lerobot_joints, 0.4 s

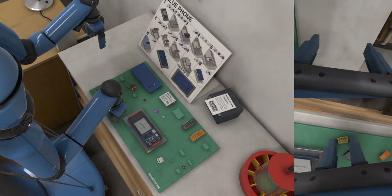R joints -18 -7 108 0 -101 1, 379 -120 33, 0 0 -100, -28 96 0, 28. L joints 0 16 99 0 -114 0, 520 216 132, 1 0 -100, 0 100 0, 94. Torso joints 780. Base. Camera 125 -563 1069, 35 36 -86, 78 -63 6
{"right_j1.pos": -17.6, "right_j2.pos": -6.6, "right_j3.pos": 108.0, "right_j4.pos": 0.1, "right_j5.pos": -101.3, "right_j6.pos": 1.4, "right_grip.pos": 30, "left_j1.pos": -0.1, "left_j2.pos": 15.6, "left_j3.pos": 99.3, "left_j4.pos": -0.2, "left_j5.pos": -114.2, "left_j6.pos": 0.0, "left_grip.pos": 100, "t1.pos": 780.0, "forward.pos": 0.0, "left.pos": 0.0, "turn_left.pos": 0.0}

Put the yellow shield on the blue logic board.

{"right_j1.pos": -17.6, "right_j2.pos": -6.7, "right_j3.pos": 105.7, "right_j4.pos": 0.1, "right_j5.pos": -99.0, "right_j6.pos": 1.4, "right_grip.pos": 30, "left_j1.pos": -0.1, "left_j2.pos": 15.6, "left_j3.pos": 99.3, "left_j4.pos": -0.2, "left_j5.pos": -114.2, "left_j6.pos": 0.0, "left_grip.pos": 100, "t1.pos": 780.0, "forward.pos": 0.2, "left.pos": 0.0, "turn_left.pos": 0.0}
